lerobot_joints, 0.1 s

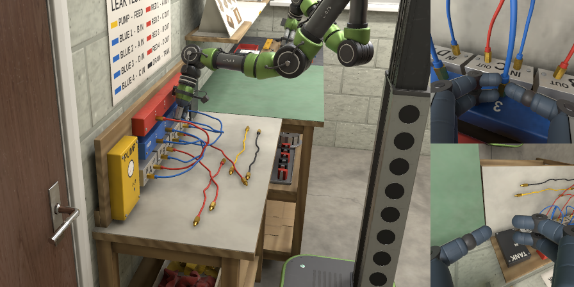R joints 44 -13 138 -2 -101 -136, 327 -379 1145, 23 38 -90, -16 92 35, 25, tips 0 -22 130, 12 20 131, -12 20 130. L joints -14 23 67 -27 -86 -69, 642 107 986, 24 -25 -94, 0 97 -26, 5, tips 0 12 127, 12 -9 129, -12 -10 129. Torso joints 836. Base. Camera 192 1701 1614, 18 -90 -40, -98 -20 2
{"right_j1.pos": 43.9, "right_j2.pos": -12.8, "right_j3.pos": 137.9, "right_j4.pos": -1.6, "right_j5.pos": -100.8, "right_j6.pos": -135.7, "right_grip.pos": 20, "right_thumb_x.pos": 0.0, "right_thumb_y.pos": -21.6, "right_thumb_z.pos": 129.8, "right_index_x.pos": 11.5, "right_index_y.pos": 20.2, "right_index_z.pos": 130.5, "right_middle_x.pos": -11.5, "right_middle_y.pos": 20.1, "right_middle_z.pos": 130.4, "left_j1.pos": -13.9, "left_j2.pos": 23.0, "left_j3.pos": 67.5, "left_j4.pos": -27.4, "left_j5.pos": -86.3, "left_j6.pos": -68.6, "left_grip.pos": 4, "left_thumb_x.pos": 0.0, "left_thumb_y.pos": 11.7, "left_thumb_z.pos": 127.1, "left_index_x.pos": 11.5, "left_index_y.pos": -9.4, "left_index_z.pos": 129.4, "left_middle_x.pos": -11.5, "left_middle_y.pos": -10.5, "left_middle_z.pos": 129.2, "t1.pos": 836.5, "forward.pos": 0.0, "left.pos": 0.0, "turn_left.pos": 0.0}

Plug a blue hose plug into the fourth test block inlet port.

{"right_j1.pos": 43.6, "right_j2.pos": -12.6, "right_j3.pos": 137.6, "right_j4.pos": -1.8, "right_j5.pos": -100.8, "right_j6.pos": -135.5, "right_grip.pos": 20, "right_thumb_x.pos": 0.0, "right_thumb_y.pos": -21.9, "right_thumb_z.pos": 129.4, "right_index_x.pos": 11.5, "right_index_y.pos": 20.6, "right_index_z.pos": 130.4, "right_middle_x.pos": -11.5, "right_middle_y.pos": 20.8, "right_middle_z.pos": 130.1, "left_j1.pos": -13.6, "left_j2.pos": 24.8, "left_j3.pos": 64.7, "left_j4.pos": -27.3, "left_j5.pos": -84.9, "left_j6.pos": -68.4, "left_grip.pos": 0, "left_thumb_x.pos": 0.0, "left_thumb_y.pos": 0.7, "left_thumb_z.pos": 120.1, "left_index_x.pos": 11.5, "left_index_y.pos": -2.3, "left_index_z.pos": 125.4, "left_middle_x.pos": -11.5, "left_middle_y.pos": -1.5, "left_middle_z.pos": 123.5, "t1.pos": 836.4, "forward.pos": 0.0, "left.pos": 0.0, "turn_left.pos": 0.0}
